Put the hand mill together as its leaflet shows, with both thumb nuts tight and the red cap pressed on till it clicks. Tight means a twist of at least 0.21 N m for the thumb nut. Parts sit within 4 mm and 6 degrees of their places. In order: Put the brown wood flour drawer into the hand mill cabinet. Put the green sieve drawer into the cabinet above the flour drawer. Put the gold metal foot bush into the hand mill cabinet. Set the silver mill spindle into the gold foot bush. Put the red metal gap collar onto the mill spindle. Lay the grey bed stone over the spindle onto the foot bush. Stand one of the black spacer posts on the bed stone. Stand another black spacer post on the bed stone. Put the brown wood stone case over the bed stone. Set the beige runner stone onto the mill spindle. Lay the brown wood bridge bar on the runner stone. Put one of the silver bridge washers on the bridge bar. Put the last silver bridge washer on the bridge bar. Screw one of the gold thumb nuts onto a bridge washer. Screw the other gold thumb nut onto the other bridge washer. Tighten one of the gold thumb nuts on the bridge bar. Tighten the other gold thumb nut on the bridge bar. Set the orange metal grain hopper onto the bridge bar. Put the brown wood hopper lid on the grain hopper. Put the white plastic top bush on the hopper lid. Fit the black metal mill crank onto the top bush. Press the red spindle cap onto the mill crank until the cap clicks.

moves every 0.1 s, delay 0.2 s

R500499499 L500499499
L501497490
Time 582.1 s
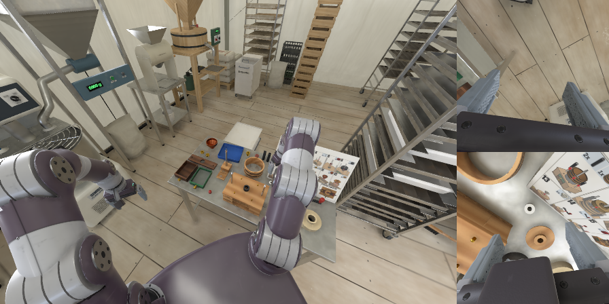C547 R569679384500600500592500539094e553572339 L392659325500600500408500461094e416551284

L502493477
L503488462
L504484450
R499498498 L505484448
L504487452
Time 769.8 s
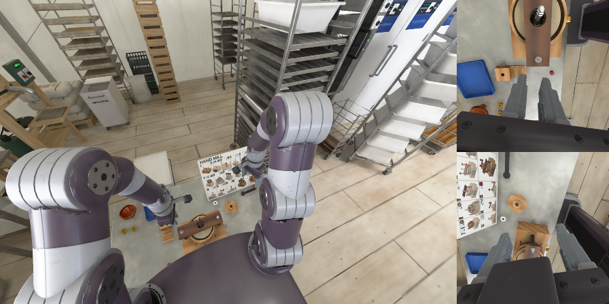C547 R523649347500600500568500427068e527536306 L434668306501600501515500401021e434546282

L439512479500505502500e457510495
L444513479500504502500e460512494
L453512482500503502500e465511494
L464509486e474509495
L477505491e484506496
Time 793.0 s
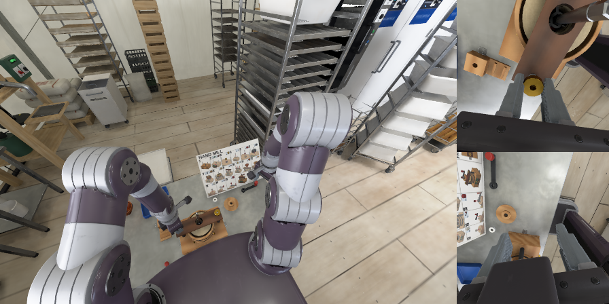C547 R537650342500600500568500427068e533535303 L442680305500600500560499420028e442555292

L499504499
L500504499
L500499499
hold
hold
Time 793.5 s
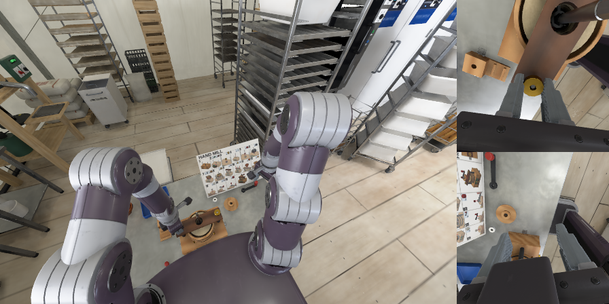C547 R537650343500600500568500427068e533535304 L442682305500600500560500420028e442556293

hold
hold
hold
R492503495500489500475
R483506491500477500500
R477508489500466500500
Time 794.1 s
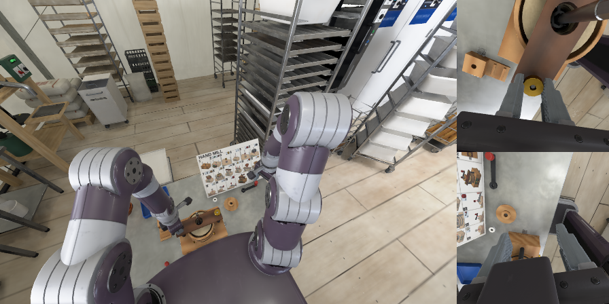C547 R537650342500600500570500428068e532535304 L442682305500600500560500420028e442556293

R476508489500460500500
R477509489500458500500
R478508490500456501500
R479507491500456501500
R479507491500457501500
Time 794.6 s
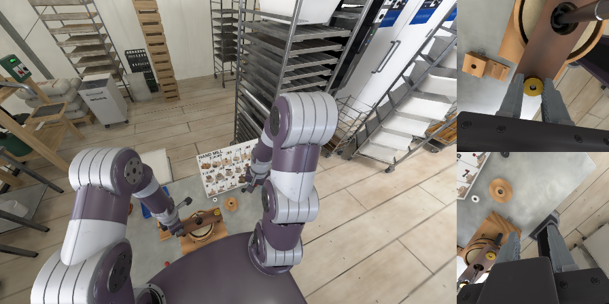C547 R525655337501600500599499487043e527536305 L442682305500600500560500420028e442556293

R480507491500457500500
R482507491500456500500
R482507492500456501500
R483507492500457501500
R483506492500457500500
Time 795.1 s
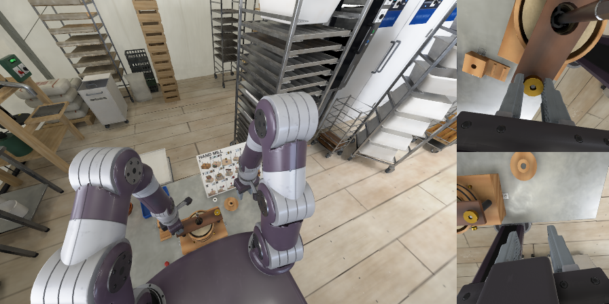C547 R516659334501600500583499556043e522537307 L442682305500600500560499420028e442556293

R483506492500457500500
R482506492500458501500
R482507492500458501500
R481507492500457500500
R481507492500457500500
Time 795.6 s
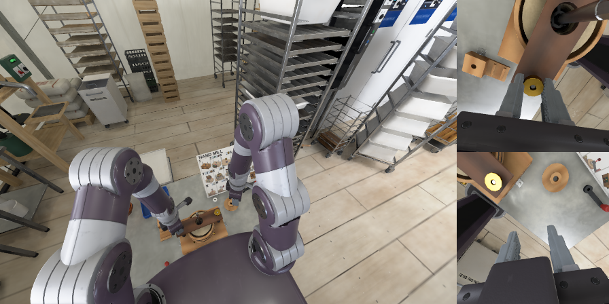C547 R506663330501600500517500599043e515540309 L442682305500600500560499420028e442556293

R480508491500458501500
R480508490499458501500
R480508491500458500500
R479509491500457500500
R479511490500460501500
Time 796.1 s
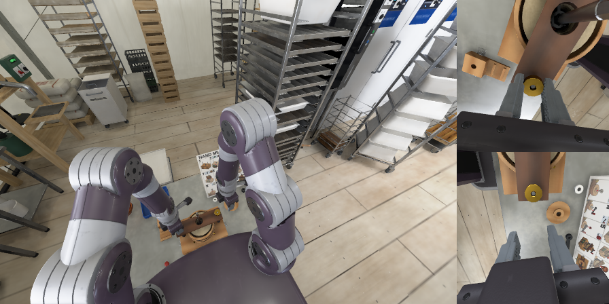C547 R495668326501600500435500576043e504544310 L442682305500600500560499420028e442556293

R479512491500464501500
R485512493500472501500
R491511495500481501500
R497507497500490500500
hold
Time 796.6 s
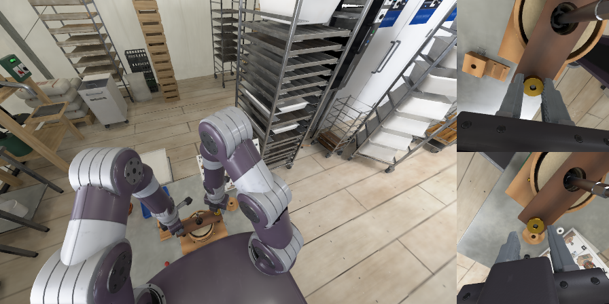C547 R486674322501600500403501525043e496548311 L442682305501600500560499420028e442556293

R500499499
hold
hold
hold
R501508500
R502515501500500501500
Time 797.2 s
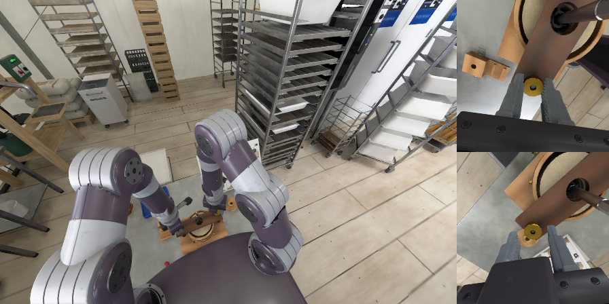C547 R484675322501600500401501516043e494550312 L442682305500600500560499420028e442556293

R501516501
R501512499
R500506498
R500501499
hold
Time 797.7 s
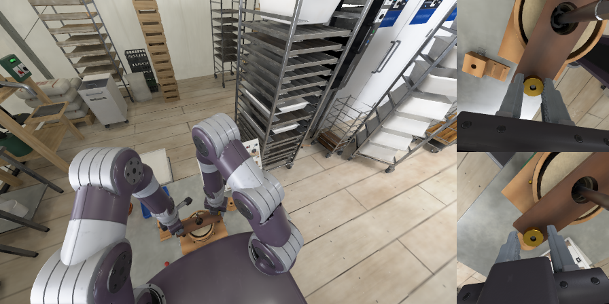C547 R485682322500600500401500517043e491555316 L442682305500600500560499420028e442556293

R500499499500500500460
R500499499500500500460
R501499499500500500462
hold
hold
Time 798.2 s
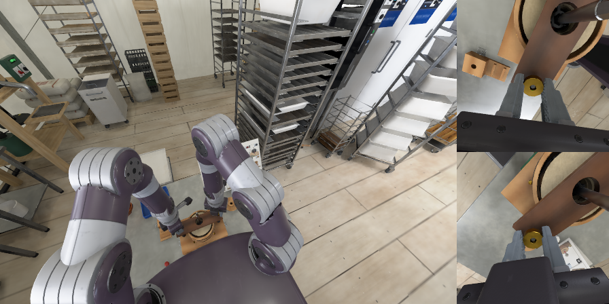C547 R485682322500600500401500516028e490556316 L442682305500600500560499420028e442556293

hold
R500499499500524500500 L500499499500524500500
R500499499500548500500 L500499499501548500500
R500499499500557500500 L500499499501557500500
R501499499500557500500 L500499499500557500500
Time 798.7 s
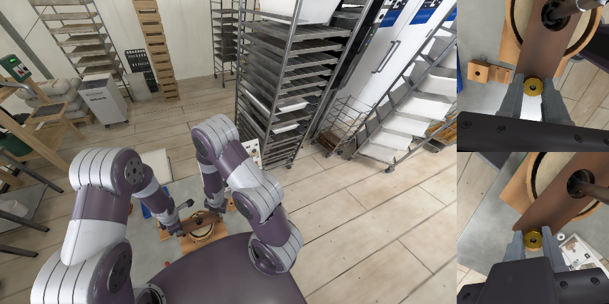C547 R485682322500600500413500549028e490556316 L442682305500600500529500404028e442556293

R501499499500558500500 L500499498500557500500e500500501
R501499499500557500500 L500500498500557500500e499501500
R501499499500558500500 L500499498499558500500e499501499
R501499499500558500500 L500499498499558500500e499501499
R501499499500558500500 L500499498499558500500e499501498
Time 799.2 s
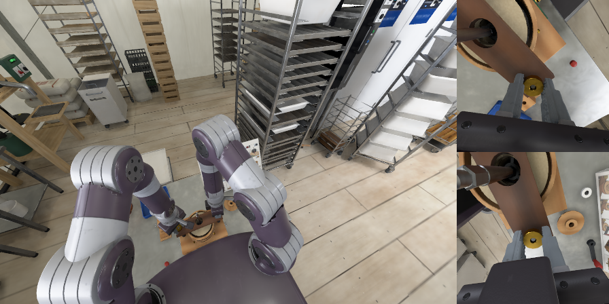C547 R485682322500600500501500600028e491556315 L442682305499600501431500428028e443556294

R501499498500558500500 L500500498499557500500e499501498
R501499498500558500500 L500500498499558500500e499501500
R501499498500558500500 L499500498499558500500
R501499498500558500500 L499500498499558500500
R501499498500557500500 L500500498499558501500
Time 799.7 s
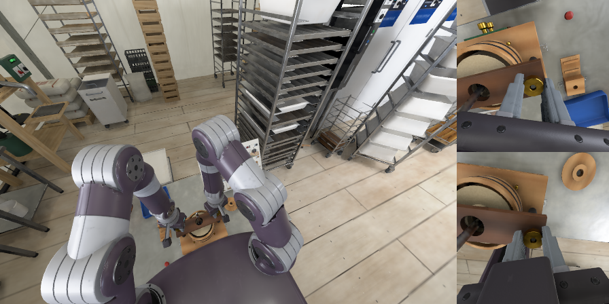C547 R485683322500600500589500546028e491556315 L442682305501600501404500527028e442556295

R500499498500557500500 L500500498500558501500
R500499498500557500500 L500500498500557500500
R500499498500557500500 L500500498500557500500
R500499498500558500500 L499499498500558501500
R500499498500558500500 L499500499500558500500
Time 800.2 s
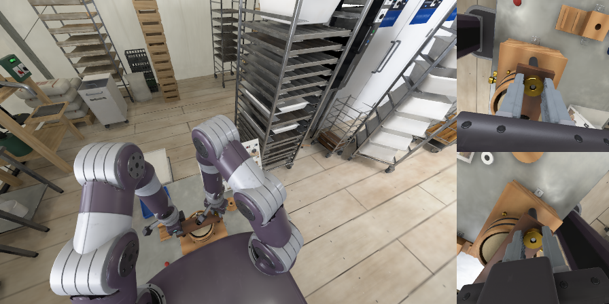C547 R485683322500600500589500454028e491556315 L442682305501600500467500595028e442556296

R500499498500557500500 L499500499500557500500
R500499498500557500500 L499500499500557500500
R500499498500554500500 L499500499501553500500
R500499498500534500500 L499500500501534500500
R500499498500512500500
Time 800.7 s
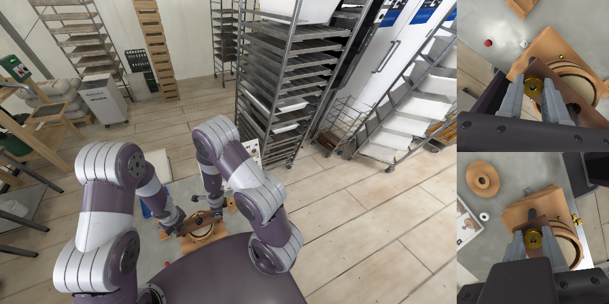C547 R485683322500600500492500400028e491556316 L442683305500600500574500567028e442556296

L499500500500502500500
hold
hold
L500499499500500500500
hold
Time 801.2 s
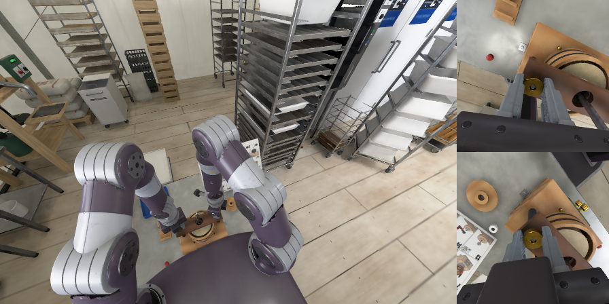C547 R485683322500600500481500402028e491556316 L442683305500600500582500558028e442556296

hold
hold
L500499499500500500500
hold
hold
hold
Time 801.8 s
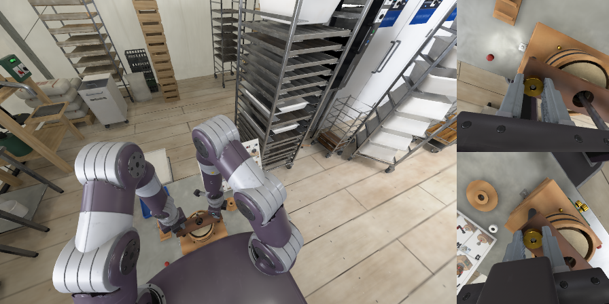C547 R485683322500600500482500402028e491556316 L442683305500600499582500557028e442556296

R500499498500496500514 L500499499500495500515
R500499498500477500510 L500500499501474500510
R500500499500456500500 L499500499501454501500
R500500499500445500500 L499500498500445501500
R501499499500444500500 L500500499500444500500
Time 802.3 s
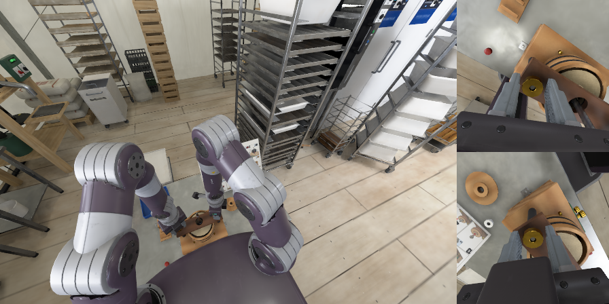C547 R485683322500600500515500401038e491556316 L442683305500600500557500582038e442556295

R501499499500444500500 L501500499500444500500
R501500499500444501500 L500499499500444500500
R501500498500445500500 L500499498500445500500
R500499499500444500500 L500500498500444500500
R500499499500444500500 L500500499500444500500
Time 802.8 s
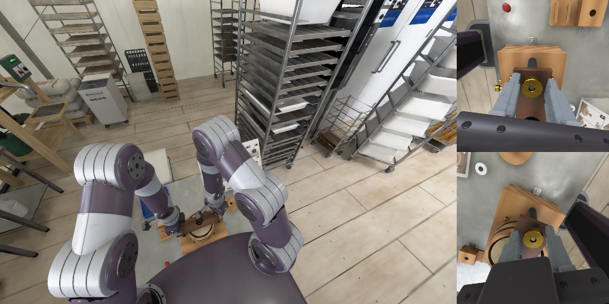C547 R485683322500600500589500454038e491556315 L442683305500600500467500595038e442556296

R501500499500445500500 L500500499500444500500
R501500499500444500500 L501500498500444500500
R501499499500445500500 L501499498500445500500
R501499498500445500500 L501499499501445500500
R500500499500445500500 L500500499501445500500
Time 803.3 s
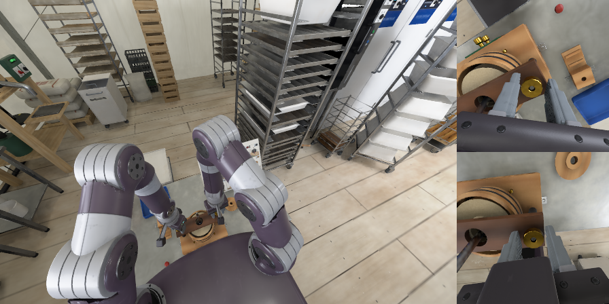C547 R485682322500600500578500563038e491556316 L442683305500600500400500508038e442556295

R500500499500444500500 L500500499500444500500
R500500499501444500500 L500500498500444500500
R501500499501444500500 L501500499500444500500
R501499499500445500500 L501499500500445500500
R501499498500445500500 L501498500500445500500
